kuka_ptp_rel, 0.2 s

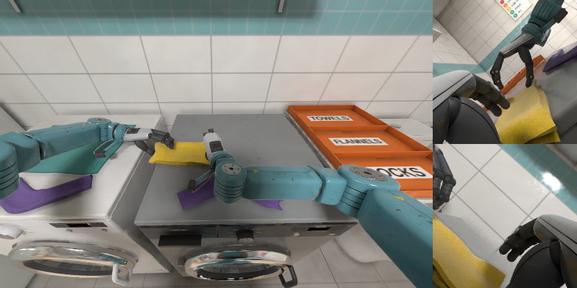R joints 82 18 -86 112 -8 -82 83, 596 26 43, 63 12 -77, 75 15 64, 57, tips 15 10 125, 21 83 125, 4 83 126. L joints 102 38 -116 47 7 78 70, 614 200 19, 1 -62 -79, -1 79 -62, 62, tips 15 -8 124, 21 -85 125, 4 -86 125. Torso joints 180. Base. Head 0 40. Camera 210 0 391, 76 0 -65, 0 -100 0

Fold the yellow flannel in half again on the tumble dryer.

R: GRIP(59.8)
L: PTP_REL {A1 0.94, A2 0.49, A3 0.03, A4 1.19, A5 -0.23, A6 -0.51, A7 0.71}
L: GRIP(62.8)
